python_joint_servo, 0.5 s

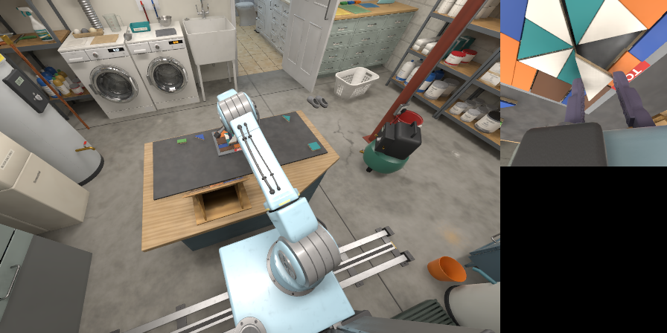R joints -10 65 -16 65 1 62 20, 719 25 57, 0 0 -100, -71 -70 0, 34. Torso joints 595. Base. Camera 10 161 744, 57 -19 -80, -32 -95 0
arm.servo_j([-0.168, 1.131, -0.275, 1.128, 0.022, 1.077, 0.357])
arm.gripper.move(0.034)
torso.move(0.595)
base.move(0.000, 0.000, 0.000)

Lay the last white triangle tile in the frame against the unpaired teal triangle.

arm.servo_j([-0.165, 1.160, -0.270, 1.115, 0.031, 1.057, 0.362])
arm.gripper.move(0.028)
